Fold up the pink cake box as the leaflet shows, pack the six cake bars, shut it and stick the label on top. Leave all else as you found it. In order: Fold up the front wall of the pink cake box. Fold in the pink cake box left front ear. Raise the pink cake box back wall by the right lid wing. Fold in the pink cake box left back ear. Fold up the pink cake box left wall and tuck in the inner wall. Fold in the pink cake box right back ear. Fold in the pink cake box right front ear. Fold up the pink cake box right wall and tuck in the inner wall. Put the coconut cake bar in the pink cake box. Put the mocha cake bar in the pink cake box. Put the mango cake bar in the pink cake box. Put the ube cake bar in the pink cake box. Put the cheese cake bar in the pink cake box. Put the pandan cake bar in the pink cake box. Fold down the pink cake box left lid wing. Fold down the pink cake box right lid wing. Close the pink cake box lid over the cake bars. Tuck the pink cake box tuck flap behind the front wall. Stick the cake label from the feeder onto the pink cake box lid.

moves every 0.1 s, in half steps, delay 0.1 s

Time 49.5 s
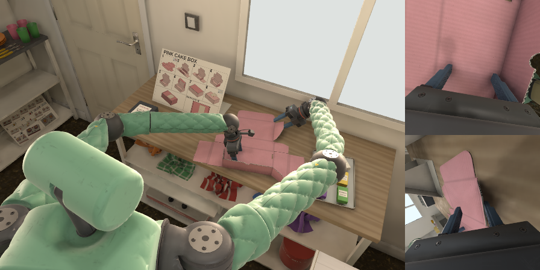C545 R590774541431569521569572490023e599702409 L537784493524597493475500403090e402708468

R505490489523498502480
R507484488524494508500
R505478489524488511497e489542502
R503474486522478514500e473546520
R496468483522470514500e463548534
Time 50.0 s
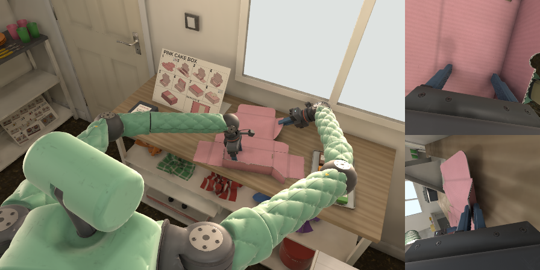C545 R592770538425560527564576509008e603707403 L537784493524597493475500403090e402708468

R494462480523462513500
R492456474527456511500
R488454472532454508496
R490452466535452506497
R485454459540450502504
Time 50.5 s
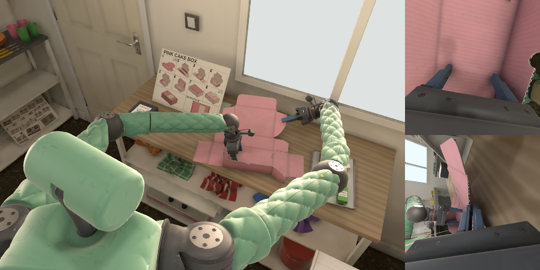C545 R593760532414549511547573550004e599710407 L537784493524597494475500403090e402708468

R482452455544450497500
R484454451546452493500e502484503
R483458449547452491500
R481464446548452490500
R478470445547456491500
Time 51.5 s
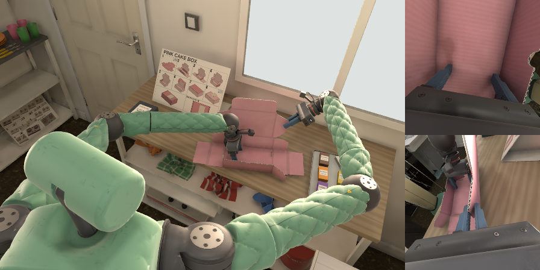C545 R586745506423563497501506600011e616702382 L537784493524597494475500403089e401708468

R470494479508518497514
R463496488503526498505
R461496492503526498506
R466494496502520499500
R465500502500512500500
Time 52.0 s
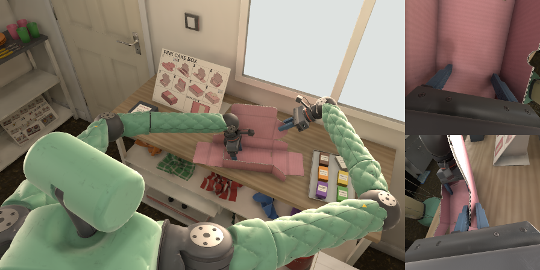C545 R579744503425565516521500598018e622701368 L537784493525597493474500403089e401708468

R476502504
R481502503498500501497
R493500500
R498498497500500500482
hold
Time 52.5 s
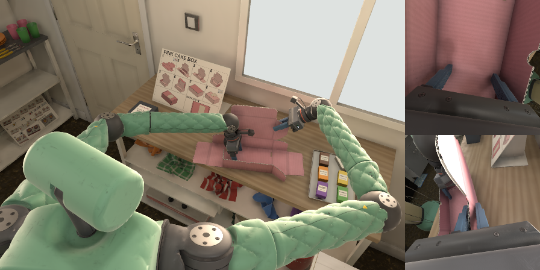C545 R575745504426565518524500597004e622701368 L537784493525597493474500403089e402708468

hold
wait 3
R498498497
R498504497
R498510497
hold
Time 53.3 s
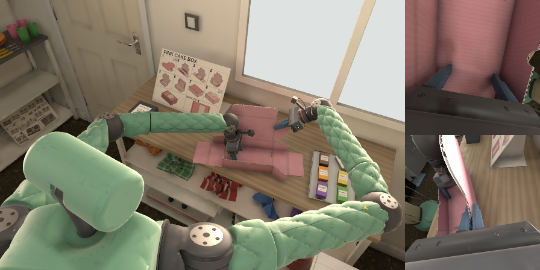C545 R576745504426565519523499597003e622701368 L537784493525597493474500404089e402708468

hold
hold
R499510503496494501500 L499488496
R500510507496490501500 L495456496e502482503
R499510506 L481426496e483462511
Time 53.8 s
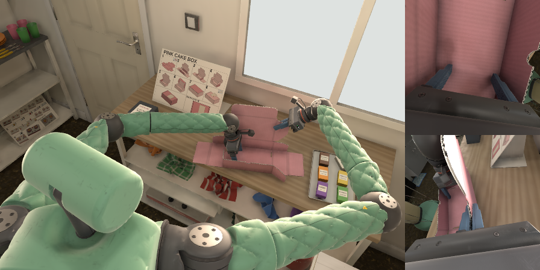C545 R576745505425564516521500598003e621702371 L537782493524597493474499404090e401706469

Re491504526 L463414491e468458514
L452414486e463464513
L451416487499496498481e459470511
R495512496497498499500 L438446498492478491500e432494509
L423474510483456482463e398522505
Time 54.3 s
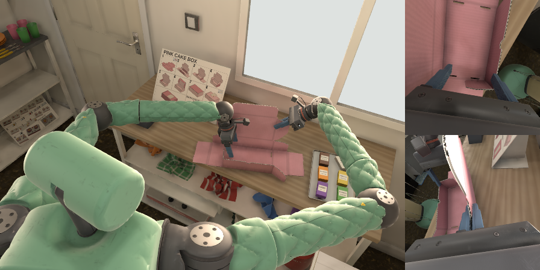C545 R576745506425564515519499598003e621701371 L527761491526596494476500403078e385696473

L413492517477446477500e384544498
L413492517477446477482e384546491
L417496517477446477500e392546485
L426500523479446476481e399544481
L443512540479444476500
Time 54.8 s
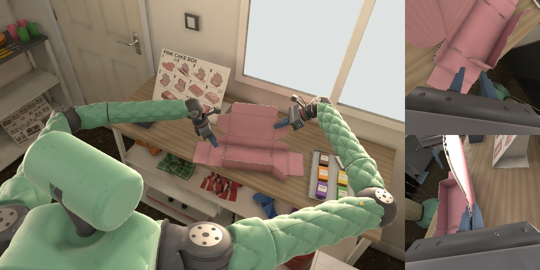C545 R576745506425564515519500598003e621701371 L505759495549587495523481405024e352705470

R497512495 L461526557479444476485
L474534570479444476500
L483536576479444476500
L498534573480446477500e503550486
L515534569480444477500
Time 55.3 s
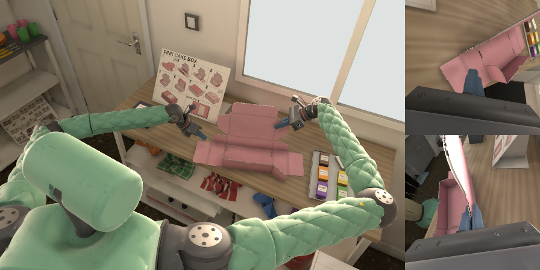C545 R576745506425564515519500598003e621701371 L497767512566575509559456433000e342719464

L535530560480444477500
L549532549482444476500
L565526522482444476500
L568518493481448479500
L541512463488466493500
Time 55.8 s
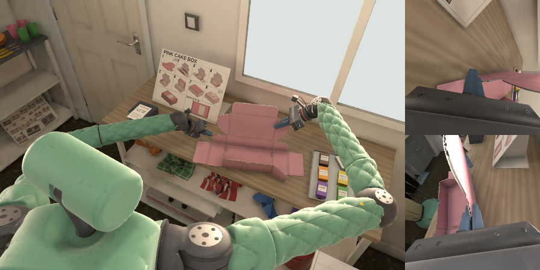C545 R576745506425564515519500598003e620701371 L509776524571564531571433478000e354736460

L502504446499488510500
L495502434502500518500e511494505
L502502434502502521500e521484510
L520498436502502521500e540482514
L537498444502504521500
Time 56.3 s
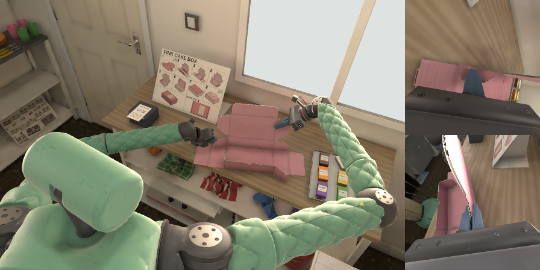C545 R577745506425564514519500598003e620701371 L513777509559572536580441486000e357736461

L551496457500504522500
L557496470500502522500
L563494487502502521500
L561496505501502519500e599466511
L557496520499504520500
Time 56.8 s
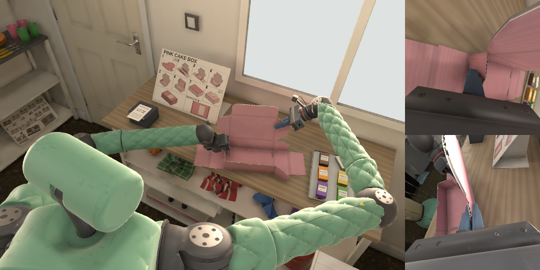C545 R577745506425564514518500598003e620701372 L527778503547581535588456484000e378729465

L548492528501502519500
L529494519501502512500
L502496503
L463500484
L431502469
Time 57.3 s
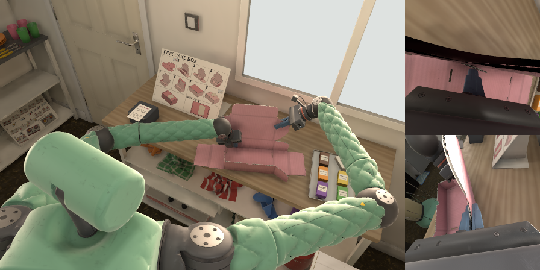C545 R577745506425564514519500598003e620701372 L534777507538586534592466483000e386725466

L418502478e432510502
L420498495499500503500e440496504
L417494509491502511500e454482507
L410494512481504522500e464476507
L405494508477504527500e472470509
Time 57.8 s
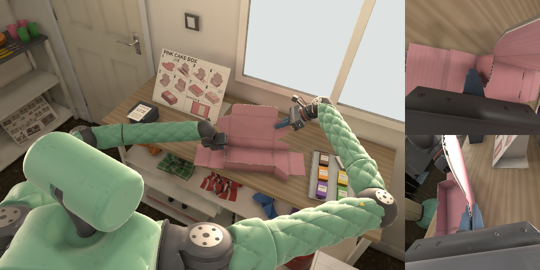C545 R577745506425564515519500598003e621701371 L511777505532591528594472483000e368722467

L406496503476504528500e477470508
L405494498477506530500e481472508
L406494495475506531500e484476506
L416512493476506528500e495488503
L426530494477504527500e503498501
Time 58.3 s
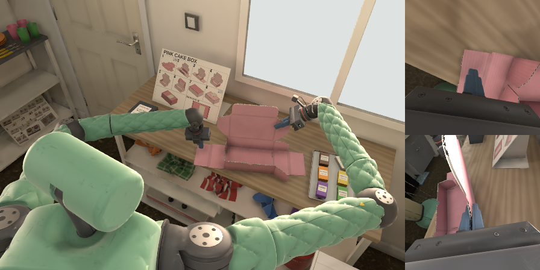C545 R577745506424564515519500598003e620701371 L489777505510599509598491483000e360715469

L455524494485502517500
hold
L496498498
hold
L498498497
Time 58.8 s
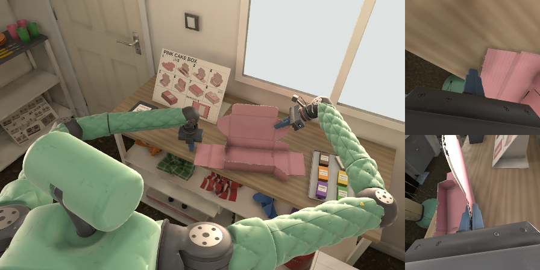C545 R577745506424564515519500598003e620701371 L481781504501600500598499482000e359715469

L501506483501496502500
L503512472501492502500
L506518477
L505518489
L507512496
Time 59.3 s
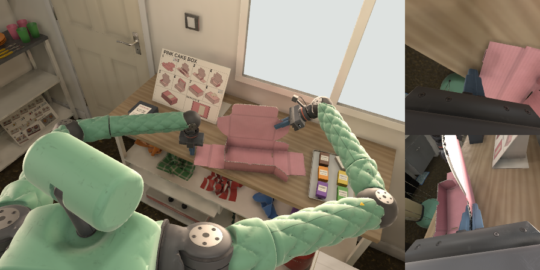C545 R577745506424564515519500598003e620701371 L482785500500600500599500485000e360718468

L511502498
L515504497
L515504497
L512504497
L511502495
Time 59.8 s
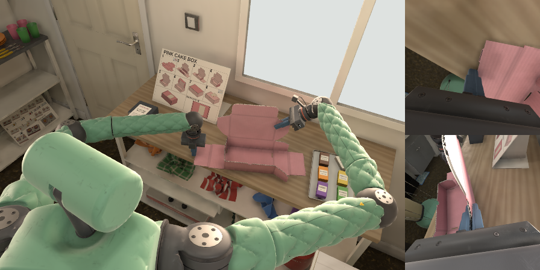C545 R577745506424564515519500598003e620702372 L484785500499600500599501485000e363718468

L512494497
L514482496
L514464496499500496500
L516446494e516482506
L524434493e523470509
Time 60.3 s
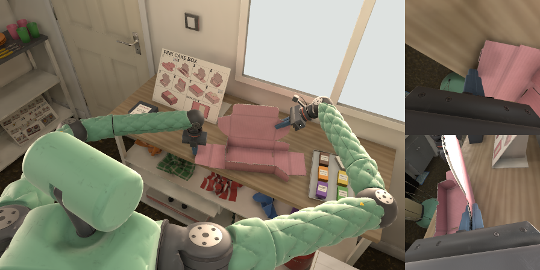C545 R577745506425564515519499598003e621701371 L487778500499600500599501486000e364715469

R488510496 L535424491
L556416487
L562418485
L514448493503500491500
L453488505505500482500
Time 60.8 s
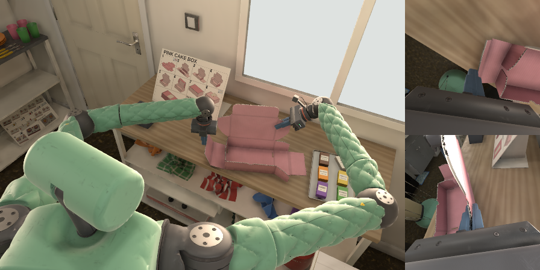C545 R577745506425564515518499598003e620701371 L496761498502600501599499486000e371707471

L420538513507500474500e395544483
L423576510505500471500e395566471
L451598509502500470500e422582465
L483596504501498473500e456582467
L500560500501498483500
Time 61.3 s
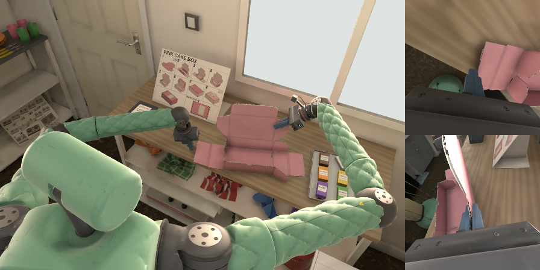C545 R576745506424564514519500598003e620702371 L482782500527596504595473486000e346723464

hold
hold
hold
L508504494500502493500
L519506492499502484500
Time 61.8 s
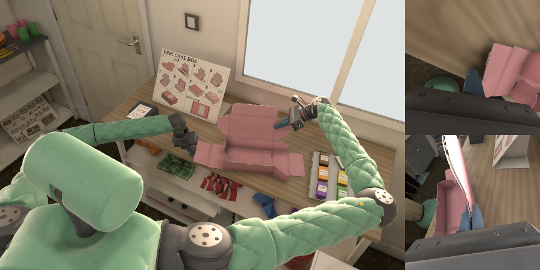C545 R576745506424564514518500598003e620702372 L483783500530595504595471486000e345726463

L525492491497502481500
L527468494497500481500
L536448496497500481500
L548436497498500482514
L558432497499500488510e546486515
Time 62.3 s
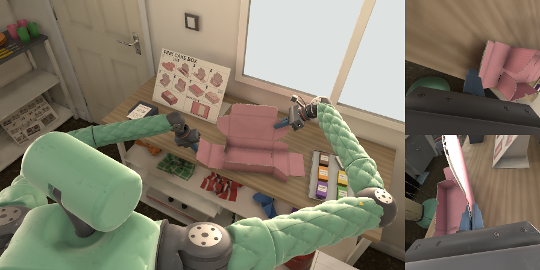C545 R576745506425564514518500598003e620702371 L492775499546589502588455486000e346729461

L561436498501500497524e559474521
L564442498506498506500e574464525
L565454497512496511527e584460526
L563470497515494512500
L560482496516494509512
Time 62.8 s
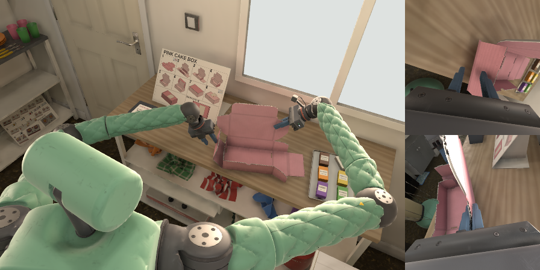C545 R576745506425564514519500598003e620702372 L508762499542591509590460486036e362720467

L560494496517494511500
L555508497516494516508
L551514497519494521500
L542520498519496526506e593468503
L534522497519496528500
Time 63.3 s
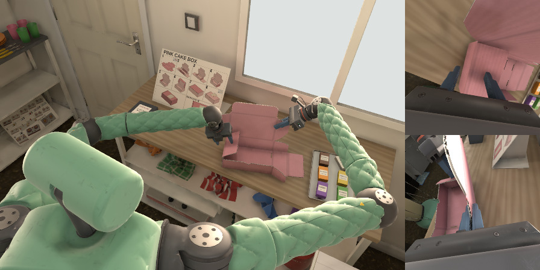C545 R576745506424564514519500598003e620702371 L524765499524594526597480485062e383713470

L524526496519498528500
L514530496520498530500
L504530499519500528490
L497528499519500521500
L490528499518500512479
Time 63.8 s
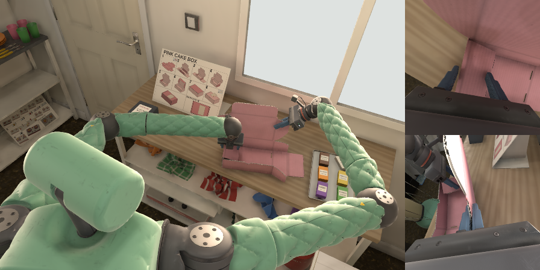C545 R576745506425564515519500598003e620701372 L526772499501591542599506485047e399707469

L487528499516500506500e518506495
L490528499514502503485e509508496
L486520500514502500500e503508498
L490516499514502496490e499512498
L488510501513500494489
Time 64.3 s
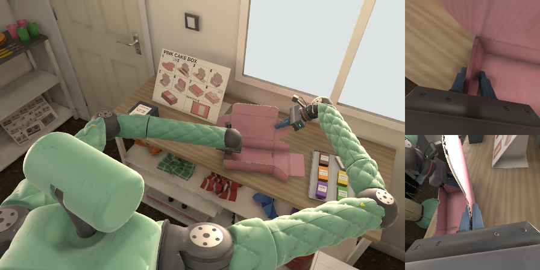C545 R577745506425564515519499598003e621701371 L524777499503584553598507483026e398707469

L486508500512498492490
L484508501508498494490
L484508501503498498490
L484510498499498498490
L486512497499498498490
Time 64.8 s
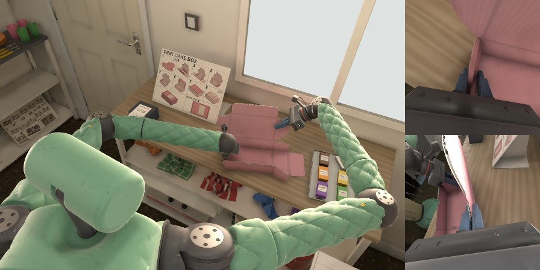C545 R576745506425564515519500598003e620702371 L523776499511582557599499483018e393709470

L488512496498498501490
L489514498501498504491
L489514498499498506492
L489514498499498506492
L489514498499498506492
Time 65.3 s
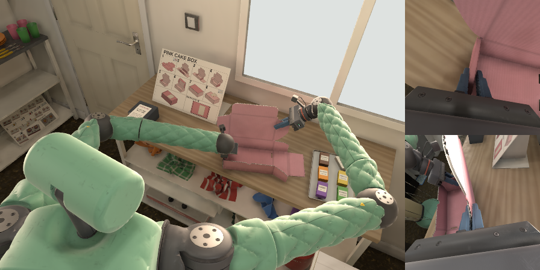C545 R576745506425564514519500598003e620702372 L523776499512581557599497484016e391709470

hold
hold
hold
L489506498
L489500498
L490498499
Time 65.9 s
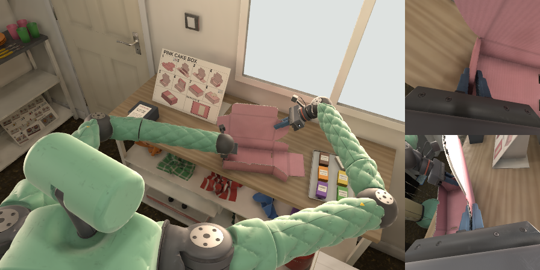C545 R576745506424564514519500598003e620702372 L522776499511581557599498484014e391710470

L492498498
L492498498499498506493
L494498499499498506493
L494498499499500503494
L494500499499500503500
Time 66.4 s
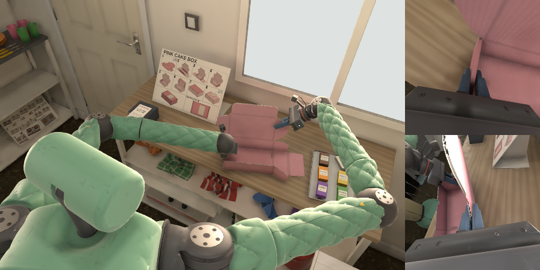C545 R576745506424564514519500598003e620702372 L522776498510582557599499484009e392709470

L497500499498500501495
hold
hold
R492504498497504499505 L492500510500504500505e504500499
R488500501497510499500 L488498522500508500500e494494502
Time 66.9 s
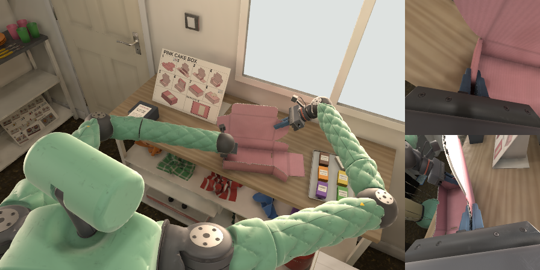C545 R576745506425564516521500598003e621701371 L521776500511582557598500482008e391708470

R484500501499512498500 L486498529500510500500
R482502502499510498500 L484498527500510500500
R483506504499510498500 L484500527500510500500
R485510503497510499500 L486502526500508500500
L493510522
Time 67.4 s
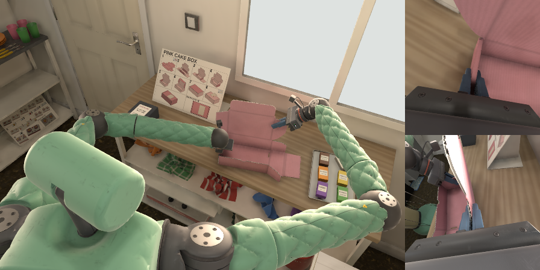C545 R573745508427564523530500595003e621701369 L518776507516582555596500472009e385707471

L499522517500500500500
L501532512
L499538510e520522494
L500540507
L499534506
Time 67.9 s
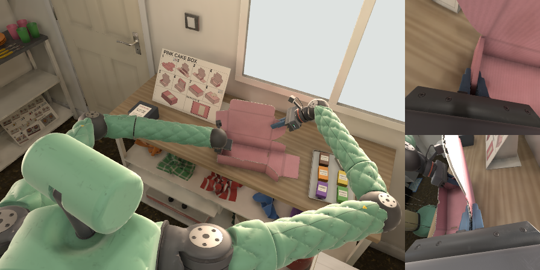C545 R573745507427564523530501595003e621701369 L519781508516582555596500472009e386708470

R494508499499500498500 L499532503
R494508499 L497528502500498500500
L498530504
L498530504502498499514
L498520504503498498512
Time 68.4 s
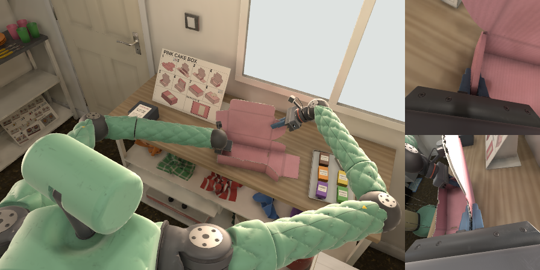C545 R573745507427564523531500595003e621701369 L519782508516583553596500472010e387710470

L499510506503498498515
L497498507506498498500
L496486505e507494500
L495462496494500502500e505476504
R494506494499500498527 L494436487482502505500
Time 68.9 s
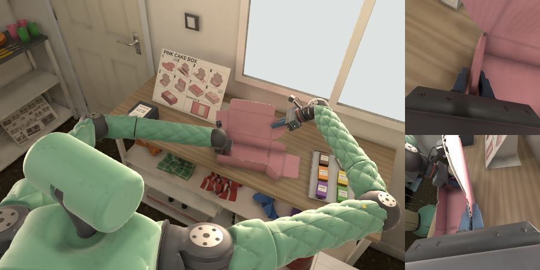C545 R573746508427564523530501595003e621701369 L519779508515584551596500472025e386707471

R495498496 L491416479472502509500
R494494499 L491412475468504509508
R499486506 L497430473478516507500
R503490508 L503462469492532506508e508482502
R514492503 L512478468498550504500e508486502
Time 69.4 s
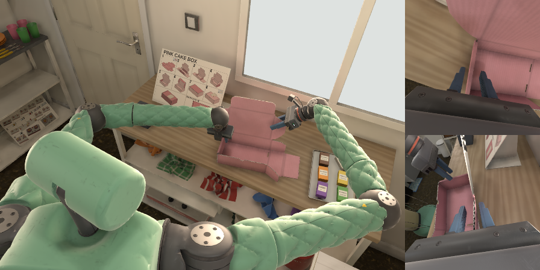C545 R573745509427565523530501595030e621701370 L518763502514594533592501460041e384698472

R526492492500500500496 L520480472498560504508e507492500
R534492487 L526488478496566505500e513502498
R532490486500500500494 L532494486498566504508e527508497
R532492486 L535500491498568504500e536510496
R530492487 L534502494498566504508e537510494
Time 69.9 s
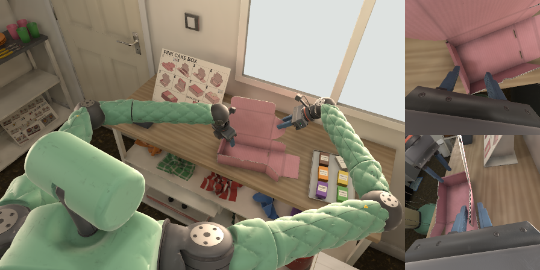C545 R582743507427565522530501595024e622700368 L526760498525595519553502416057e386696472

R530494487 L530510494498566504500
R530492487502500499496 L525518498498566504509
R532492486 L518526498498566504500
R530496487498502501500 L509532499498564504507
R531500489493512504500e497502507 L503534501498562504500e540532488
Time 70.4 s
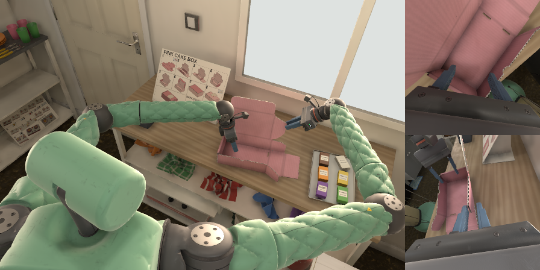C545 R591743504427565523531501595020e623699365 L532766498527596500495501400081e393701471

R529506490489522509496e498502501 L500534500498552501509e541530490
R529510493484530513500 L501534502498532501500e537528487
R526516495481534515500 L500536500
R522518497481536515500 L500544500
R519522499481536515496 L499554498
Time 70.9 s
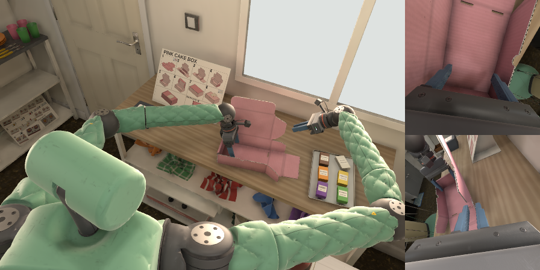C545 R599747503427560533554519582016e625698359 L533777498524597492471499404090e397707469

R514528503479538516500 L499544498
R509530503481536515500 L499526498
R504532502481536515500 L497518499
R499530503481536515497 L496518498
R496532505481538515506 L496520498
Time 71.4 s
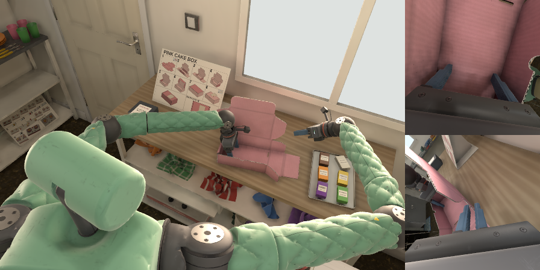C545 R601755505433558546573541555008e626700354 L533784498525597492471500404090e398711468

R492534506481536515500
R490534507479536516500e498506511
R491530508481536515500
R488528508481536515500
R489530505481536515497
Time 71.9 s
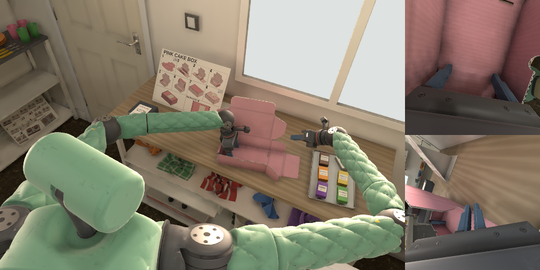C545 R599765507442558557578559520008e626699352 L533784498525597492471500404090e398712468

R489530505479536516500
R492528506481536515500
R490528507481536515500
R490526507483534514500
R493514504488522508500
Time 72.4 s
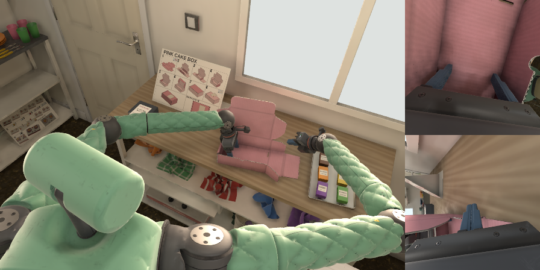C545 R597773509453561564570570484000e626699353 L533784498525597492471500404090e398712468

R497504499
hold
R499496498500500500500
R493498500
R466508499
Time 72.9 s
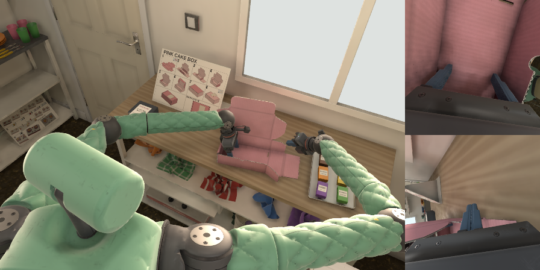C545 R597775509455562564568571480000e626699353 L533784498525597492471500404090e398712468

R442516495e494508521
R453510473497498492500e500492507
R470502451493496486500
R476496442491498482500
R463494445491498482500
